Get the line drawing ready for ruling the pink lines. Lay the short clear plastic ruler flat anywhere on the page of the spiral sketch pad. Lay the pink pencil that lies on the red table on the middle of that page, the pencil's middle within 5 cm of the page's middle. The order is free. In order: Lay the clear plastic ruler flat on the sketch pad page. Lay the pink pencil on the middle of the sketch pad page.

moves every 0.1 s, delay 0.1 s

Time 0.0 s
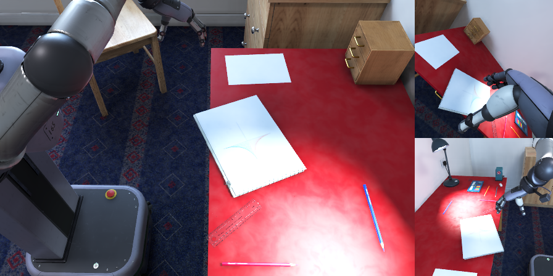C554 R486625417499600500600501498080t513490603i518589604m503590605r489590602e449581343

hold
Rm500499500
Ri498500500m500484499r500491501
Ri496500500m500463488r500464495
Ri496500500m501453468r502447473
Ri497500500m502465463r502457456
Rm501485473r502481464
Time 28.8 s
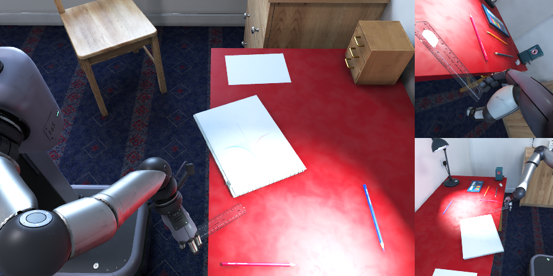C554 R489696320500600501554500416043t513511605i520567605m505567605r492534555e445608287

R497499505
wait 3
R500500501
hold
hold
R501499501500501500500
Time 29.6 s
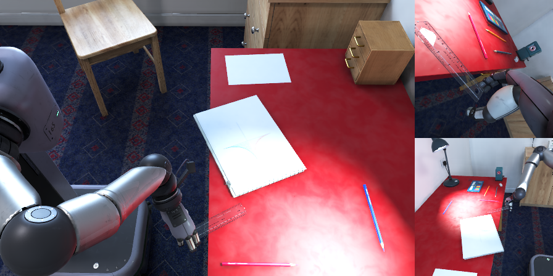C554 R489696322500600501551500414043t513511605i520567605m505567605r492534555e447608289

R502499500
R504499500
R506499501500501500500
R507499502
R507499503500502500500e504503503
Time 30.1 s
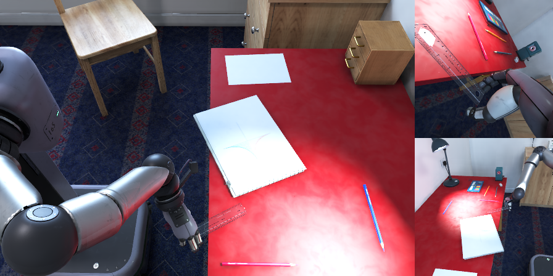C554 R491696322500600501550501413043t513511605i520567605m505567605r492534555e447608289

R507499504e504504503
R507499504
R507499505499501500500
R506499505
R505499504500501500500
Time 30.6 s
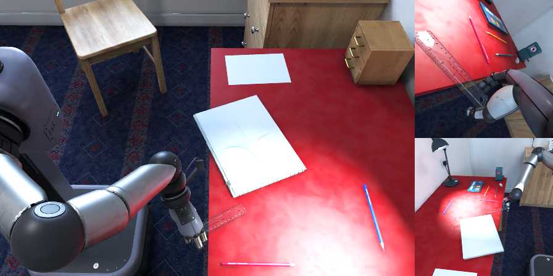C554 R493696323500600500548500412043t513511605i520567605m505567605r492534555e449609291

R505499503500501500500
hold
hold
hold
hold
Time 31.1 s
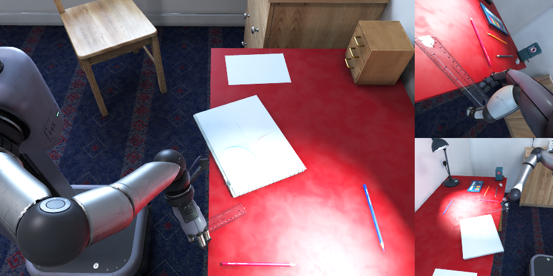C554 R495696324500600500547500412043t513511605i520567605m505567605r492534555e450609292

Rt500505500i500496500m500496500
Ri500495500m500495500
Rt500505500i500495500m500495500
Rt500505500i500495500m500495500
Ri500496500m500495500
Rt500504500i500496500m500495500
Rt500501500i501500500m500499500
